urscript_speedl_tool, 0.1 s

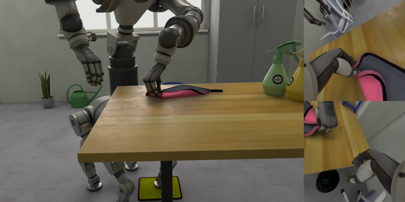R -199 184 843, -4 100 4, 70 5 -72, 36, tips 13 15 105, 18 64 106, 3 64 105, -11 65 102, -23 66 92. L 8 257 910, 24 96 11, 88 -27 39, 0, tips 13 -33 105, 18 -44 106, 4 -41 105, -10 -42 102, -23 -43 92. Camera 1030, -1 30 95, 100 3 0

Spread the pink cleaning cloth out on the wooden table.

speedl(in_tool([0.000, 0.000, 0.000, 0.00, 0.00, 0.00]), a=5) # right
rq_move(138) # right
set_thumb([0.000, 0.000, 0.000]) # right
set_index([0.000, 0.000, 0.000]) # right
set_middle([0.000, 0.000, 0.000]) # right
set_ring([0.000, 0.000, 0.000]) # right
set_little([0.000, 0.000, 0.000]) # right
speedl(in_tool([0.000, 0.000, 0.000, 0.00, 0.00, 0.00]), a=5) # left
rq_move(253) # left
set_thumb([0.006, -0.019, 0.009]) # left
set_index([-0.007, 0.023, 0.003]) # left
set_middle([-0.011, 0.006, 0.007]) # left
set_ring([0.000, 0.035, -0.011]) # left
set_little([-0.005, 0.011, 0.000]) # left
